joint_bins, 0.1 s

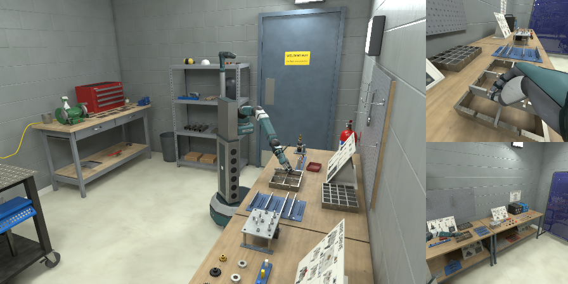R joints 96 70 56 -1 54, 12 -824 57, 44 -49 -75, -72 -69 3, 1, tips 15 39 124, 21 55 125, 4 55 125. Torso joints 639. Base. Camera -1170 -2324 900, 35 88 -32, 93 -38 -3

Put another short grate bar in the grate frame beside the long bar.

128 128 129 126 128 0 128 128 128 128 128 128 128 128 128 128 128 128 128
